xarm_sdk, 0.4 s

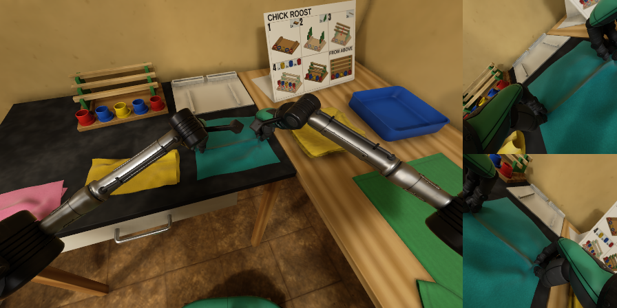R 601 -129 815, 8 2 -100, 94 33 8, 0, tips 15 42 123, 20 55 126, 4 54 124, -12 49 122, -28 51 109. L 564 62 818, 8 2 -100, -99 -9 -8, 0, tips 15 -37 125, 22 -50 125, 4 -52 125, -12 -47 122, -27 -49 110. Base. Head -3 42. Camera 141 -4 1280, 64 -4 -76, -5 -100 1
right.set_servo_cartesian([601.3, -128.6, 814.7, 175.4, 0.5, 109.3])
right.set_gripper_position(0)
right.move_thumb(15.2, 41.6, 122.5)
right.move_index(20.5, 55.2, 125.5)
right.move_middle(4.0, 54.1, 124.3)
right.move_ring(-12.4, 49.3, 121.7)
right.move_little(-28.0, 51.1, 109.2)
left.set_servo_cartesian([564.2, 61.6, 817.6, -175.5, 0.7, -84.7])
left.set_gripper_position(0)
left.move_thumb(14.8, -37.0, 125.3)
left.move_index(21.5, -49.9, 125.5)
left.move_middle(4.2, -51.6, 125.3)
left.move_ring(-12.5, -46.9, 121.9)
left.move_little(-27.1, -49.1, 109.6)
base.move(0.0, 0.0, 0.0)
head.move(-3.0, 42.0)

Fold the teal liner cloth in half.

right.set_servo_cartesian([601.7, -129.1, 829.1, 175.5, 0.4, 109.2])
right.move_thumb(18.6, 65.3, 111.3)
right.move_index(19.7, 38.2, 118.3)
right.move_middle(4.0, 48.0, 121.7)
right.move_ring(-12.4, 48.8, 121.7)
right.move_little(-27.9, 51.9, 109.2)
left.set_servo_cartesian([564.5, 62.7, 831.2, -175.6, 0.8, -84.7])
left.move_thumb(18.8, -70.9, 109.3)
left.move_index(18.9, -32.1, 117.6)
left.move_middle(4.8, -42.6, 120.4)
left.move_ring(-12.5, -46.8, 121.9)
